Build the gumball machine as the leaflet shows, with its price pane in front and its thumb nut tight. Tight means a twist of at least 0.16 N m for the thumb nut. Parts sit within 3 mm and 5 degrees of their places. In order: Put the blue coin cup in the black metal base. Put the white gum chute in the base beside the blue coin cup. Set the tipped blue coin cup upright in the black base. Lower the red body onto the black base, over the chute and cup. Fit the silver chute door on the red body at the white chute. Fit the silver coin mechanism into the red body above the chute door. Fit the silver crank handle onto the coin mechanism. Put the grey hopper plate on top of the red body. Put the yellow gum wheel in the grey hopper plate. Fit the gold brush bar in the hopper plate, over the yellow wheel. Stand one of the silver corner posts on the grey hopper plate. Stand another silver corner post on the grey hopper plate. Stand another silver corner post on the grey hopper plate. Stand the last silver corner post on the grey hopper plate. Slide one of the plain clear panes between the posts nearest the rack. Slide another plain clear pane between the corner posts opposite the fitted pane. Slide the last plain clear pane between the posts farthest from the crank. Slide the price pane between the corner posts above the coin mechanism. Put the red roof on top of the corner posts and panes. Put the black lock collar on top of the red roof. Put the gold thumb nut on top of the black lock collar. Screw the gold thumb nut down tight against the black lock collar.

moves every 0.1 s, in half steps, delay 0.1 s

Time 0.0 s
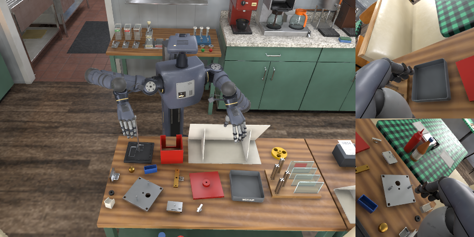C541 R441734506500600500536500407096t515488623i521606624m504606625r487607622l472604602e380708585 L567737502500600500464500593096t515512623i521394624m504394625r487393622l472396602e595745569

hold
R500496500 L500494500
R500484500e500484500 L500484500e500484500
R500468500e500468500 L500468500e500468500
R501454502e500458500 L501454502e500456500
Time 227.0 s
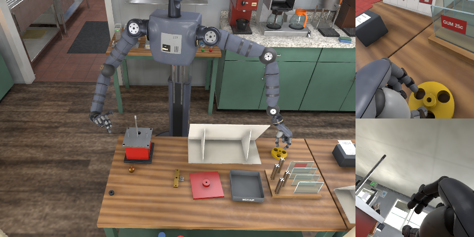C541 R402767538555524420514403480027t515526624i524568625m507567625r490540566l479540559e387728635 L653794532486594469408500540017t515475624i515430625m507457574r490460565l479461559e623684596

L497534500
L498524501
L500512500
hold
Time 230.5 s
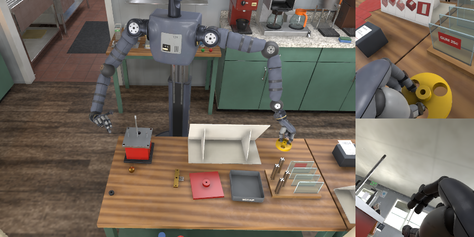C541 R402767538555524420514403480027t515526624i524568625m507567625r490540566l479540559e387728635 L655780530485594470411500545003t515466624i516439625m507455563r490458556l478458551e626670600

L502494499
hold
hold
hold
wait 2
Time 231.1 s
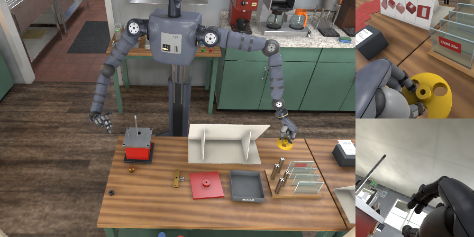C541 R402767538555524420514403480027t515526624i524568625m507567625r490540566l479540559e387728635 L655779530484594470411500545003t515466624i516439625m507455563r490458556l478458551e626670600

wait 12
L500496500
L500478500500504500500e505490516
Re497500503 L502458499500508500500t505470486r500499500e510482538
L503422500500512500500
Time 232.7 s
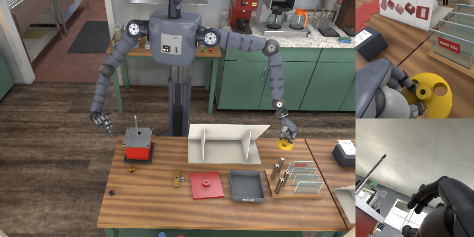C541 R403768538554524420514403480027t515526624i524568625m507567625r490540566l479540559e386729636 L655777529484594470412500547003t515466624i516439625m507455563r490458556l478458551e626668601

L507398499500516500500
L497390497501522504500
L495380491499526506500
L491388479498528501500
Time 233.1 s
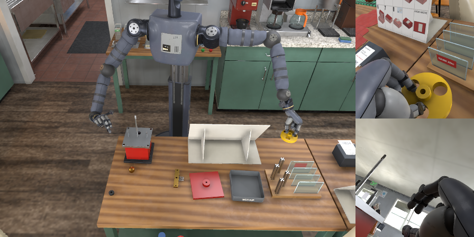C541 R403767538555524420514403480027t515526624i524568625m507567625r490540566l479540559e386728635 L656756528480594473418499557003t516465624i516439625m507455563r490457556l478458551e629658613

L487410472496524498500
L481428467496524498500
L475428459496526498500
L465428453496526495500
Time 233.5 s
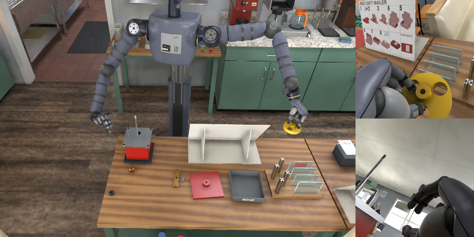C541 R402767538555524420514403480027t515526624i524568625m507567625r490540566l479540559e386728635 L653738521477594474430502571003t516465624i516439625m507455563r490457556l478458551e627648613

L451434452495526497500
L441446452496528498500
L430460454496530498500
L424472456495532497500
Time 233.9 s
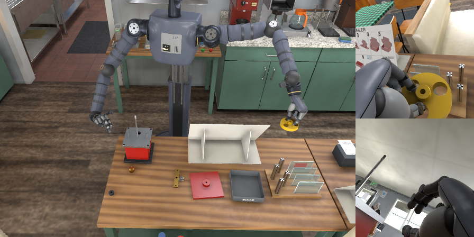C541 R402767538555524420514403480027t515526624i524568625m507567625r490540566l479540559e386728635 L640726510474594477447506584003t516465624i516439625m507455563r490457556l478458551e628650614

L418482458496532498500
L413486462497530500500
L407488467496526501500
L403488472496526501500
